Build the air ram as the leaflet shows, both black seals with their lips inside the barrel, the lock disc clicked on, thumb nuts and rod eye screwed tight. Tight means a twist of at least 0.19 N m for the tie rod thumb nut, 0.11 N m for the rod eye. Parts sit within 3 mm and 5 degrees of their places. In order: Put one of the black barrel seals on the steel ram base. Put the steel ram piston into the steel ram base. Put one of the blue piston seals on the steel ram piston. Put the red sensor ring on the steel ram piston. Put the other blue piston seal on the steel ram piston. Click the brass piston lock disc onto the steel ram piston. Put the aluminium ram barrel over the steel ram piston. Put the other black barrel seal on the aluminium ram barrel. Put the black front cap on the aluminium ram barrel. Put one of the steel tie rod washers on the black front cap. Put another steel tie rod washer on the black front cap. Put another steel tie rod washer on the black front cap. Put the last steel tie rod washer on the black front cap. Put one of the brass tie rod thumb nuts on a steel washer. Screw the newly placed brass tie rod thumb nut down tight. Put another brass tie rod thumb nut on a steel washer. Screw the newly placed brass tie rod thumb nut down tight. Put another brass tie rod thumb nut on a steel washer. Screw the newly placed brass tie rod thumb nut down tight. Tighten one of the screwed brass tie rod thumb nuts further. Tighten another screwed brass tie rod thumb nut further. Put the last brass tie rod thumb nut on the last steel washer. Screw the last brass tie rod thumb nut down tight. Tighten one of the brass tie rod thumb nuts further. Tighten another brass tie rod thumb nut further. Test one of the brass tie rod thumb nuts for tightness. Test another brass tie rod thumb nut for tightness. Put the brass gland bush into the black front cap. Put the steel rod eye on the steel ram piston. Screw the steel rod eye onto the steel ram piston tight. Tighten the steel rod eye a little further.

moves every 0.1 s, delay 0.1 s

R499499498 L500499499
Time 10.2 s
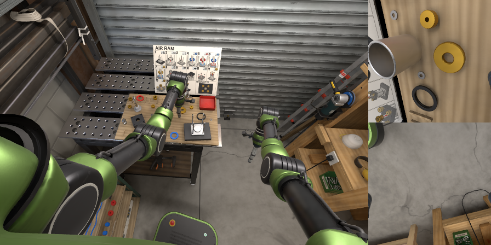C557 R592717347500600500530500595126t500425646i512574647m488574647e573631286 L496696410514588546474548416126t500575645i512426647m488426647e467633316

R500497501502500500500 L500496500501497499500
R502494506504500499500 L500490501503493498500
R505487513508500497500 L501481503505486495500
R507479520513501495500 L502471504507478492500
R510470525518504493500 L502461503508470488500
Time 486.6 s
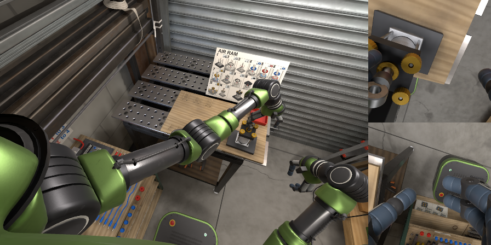C557 R605669292500600500505500400029t500476645i512522646m488522647e553658223 L594672359500600500599500484111t500564645i512440647m488431645e510614307

L480499496m500504501
L477499482m500499500
L481498473m500497499
L489499476
hold
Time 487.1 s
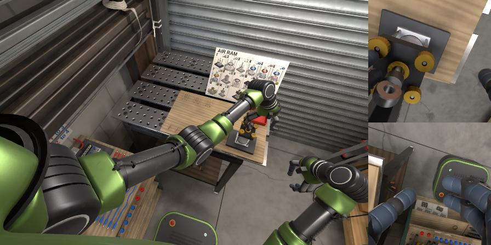C557 R604669292500600500505500400029t500476645i512522646m488522647e552658222 L588671357500600500599500484109t500564645i512438647m488439647e504622304

hold
hold
hold
hold
L497498486
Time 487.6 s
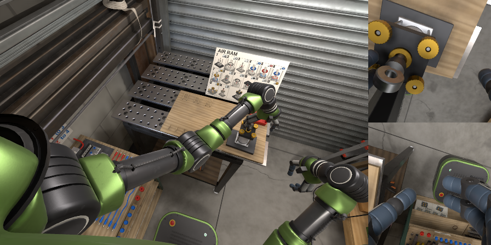C557 R605669292500600500505500400029t500476645i512522646m488522647e552658223 L587672354500600500599500484109t500564645i512438647m488437646e503625302

L499498475
L506499475
L512499485
L512499500
L508499510
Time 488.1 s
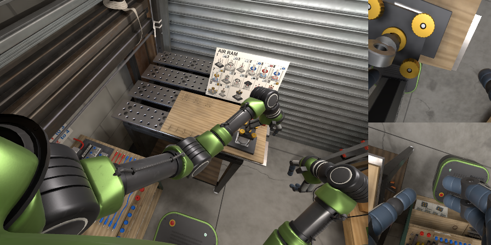C557 R605669292500600500505500400029t500476645i512522646m488522647e552658223 L589671347500600500599500484109t500564645i512438647m488437646e503628298

L504499516
L503499519
L503498520i500506502
L503498520i500509502
L504498519i500509502
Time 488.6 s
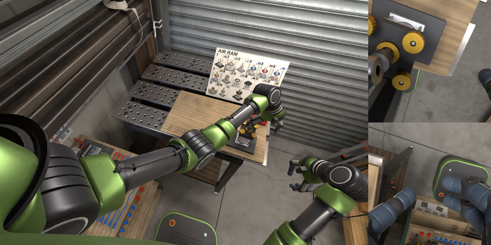C557 R605669292500600500505500400029t500476645i512522646m488522647e553658223 L592672353500600500599500484112t500564645i512432645m488437646e507621302

L506498519
L505497518i500500501m500508502
L501498514i500498500m500510503
L490499506m500508503
L480499496m500502501
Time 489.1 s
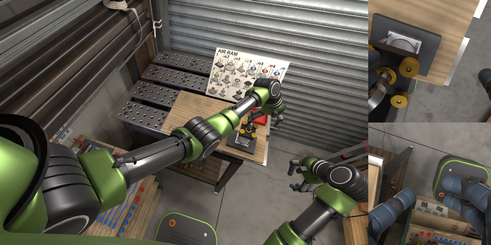C557 R605669292500600500505500400029t500476645i512522646m488522647e552658223 L594671360500600500599500484109t500564645i512438647m488437646e510612308

L477499482m500499500
L481498471m500498499
L489499464i500499500
L496499464
L506500473
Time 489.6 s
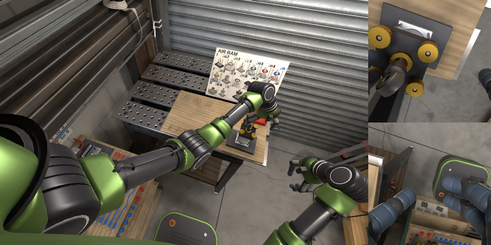C557 R605669292500600500505500400029t500476645i512522646m488522647e552658223 L587671353500600500599500484109t500564645i512438647m488438647e503625301

L513500485
L512499500
L507499510
L503499516i500501500
L503498518i500504500
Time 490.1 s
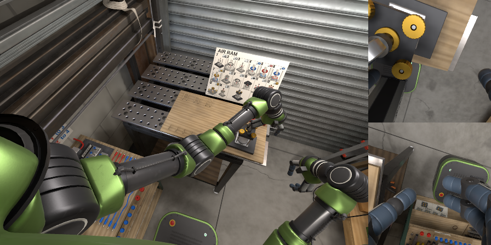C557 R605669292500600500505500400029t500476645i512522646m488522647e552658223 L591672348500600500599500484111t500564645i512434646m488437647e504625299

L504498519i500507501
L504499519i500509502
L505499519i500509502
L506498520i500507502
L505497518i500500501m500507502
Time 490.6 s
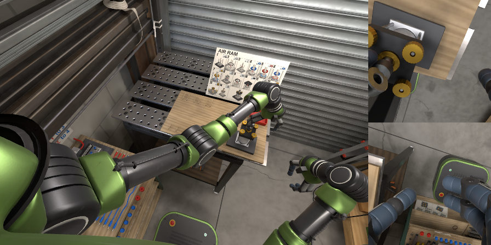C557 R605669292500600500505500400029t500476645i512522646m488522647e552658223 L592672356499600499599500485112t500564645i512438646m488431645e508618305

L501497514i500498500m500510503
L490499505i500497499m500509502
L480499496m500505501
L477499482i500499500m500499500
L482498472
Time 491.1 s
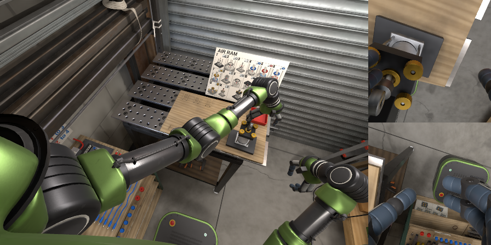C557 R604669291500600500505500400029t500476645i512522646m488522647e552658222 L590671360500600500599500484108t500564645i512437646m488440647e505619305

L489499464
L496499464
L506500473
L513500485
L512499500
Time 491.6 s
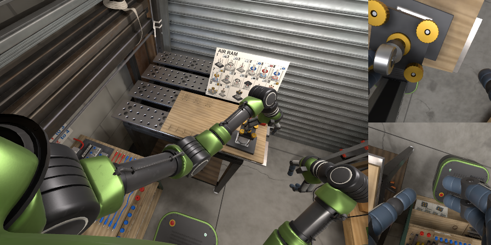C557 R605669292500600500505500400029t500476645i512522646m488522647e552658223 L588671348500600500599500484109t500564645i512437647m488438647e503628298

L507499510
L503499516
L503499518i500504501
L503498519i500507501
L503498519i500509502
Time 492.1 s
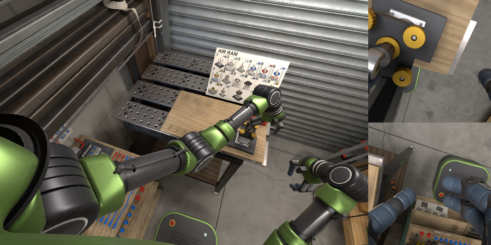C557 R605669292500600500505500400029t500476645i512522646m488522647e553658223 L591672351500600500599500484112t500564645i512431645m488438647e506623301

L504498519i500509502
L506498520
L506497518i500499500m500507502
L502498514m500510502
L491499505m500510502
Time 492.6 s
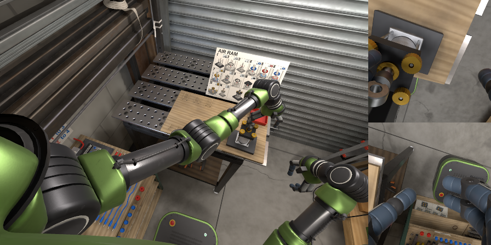C557 R605669292500600500505500400029t500476645i512522646m488522647e553658223 L593671359500600500599500484111t500564645i512440647m488431645e509614307

L480499496m500504501
L477499482m500499500
L481498473
L489499476
hold
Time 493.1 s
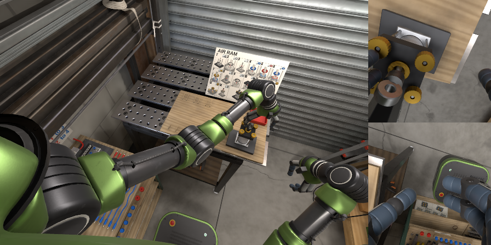C557 R604669292500600500505500400029t500476645i512522646m488522647e552658222 L588671357500600500599500484109t500564645i512438647m488438647e504623304

Lm500499500
hold
hold
hold
L498499486
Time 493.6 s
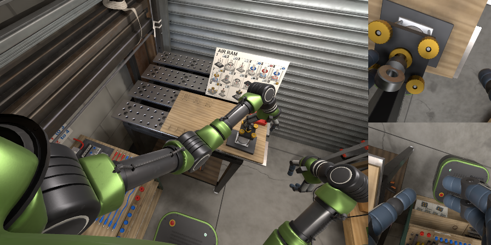C557 R605669292500600500505500400029t500476645i512522646m488522647e552658223 L587671354500600500599500484109t500564645i512438647m488437647e503625302

L499499475
L506499474
L512499484
L512499499
L508499510
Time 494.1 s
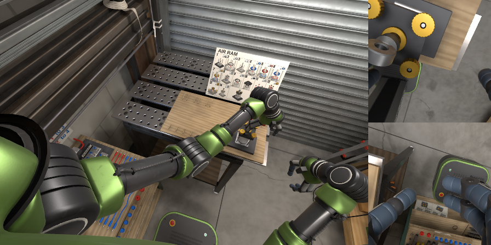C557 R605669292500600500505500400029t500476645i512522646m488522647e552658223 L589671347500600500599500484109t500564645i512438647m488437647e503628298

L504499517
L503498519
L503498521
L503498520i500508502
L504498519i500509502
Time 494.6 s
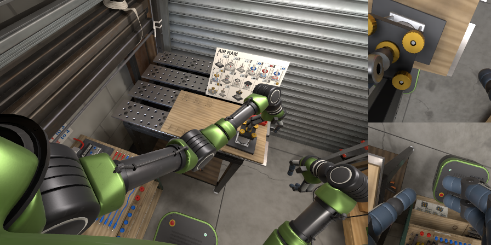C557 R605669292500600500505500400029t500476645i512522646m488522647e553658223 L592672354500600499599500484112t500564645i512433646m488436646e507620303

L506498519
L506497518i500501500m500508502
L501498513i500498500m500510503
L490499505m500509502
L479499496m500503501
